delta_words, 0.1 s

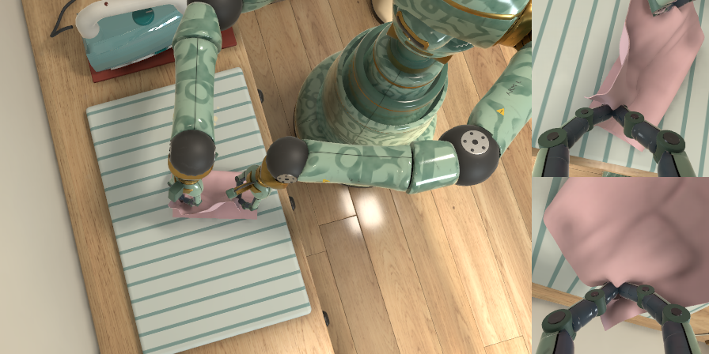R -139 864 98, -21 94 -28, 80 0 -60, 0, tips 0 -7 96, 0 3 95. L -44 859 102, -46 87 -20, -42 -1 91, 0, tips 0 0 95, 0 -10 95. Camera 970, 0 99 16, 100 0 0

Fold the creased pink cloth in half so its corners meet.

R right 1 up 13 away 32 tipaway 0t500505498i500494498 L up 10 away 26 tipaway 0t500495497i500506498
